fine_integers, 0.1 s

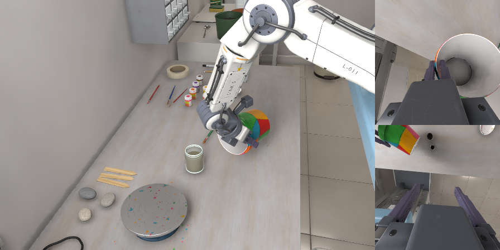R 504 -358 369, 0 0 -100, 0 -100 0, 80. L 604 -116 116, -36 -55 -75, 84 -55 0, 11. Camera 547 680 738, 25 -78 -57, -96 -26 -6
50354,-35833,36853,-31414,1,8,8000,60447,-11603,11634,23384,12663,-8880,1120

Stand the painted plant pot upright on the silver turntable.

50346,-35826,36872,-31416,0,3,8000,60591,-10873,14772,23882,12920,-8104,0
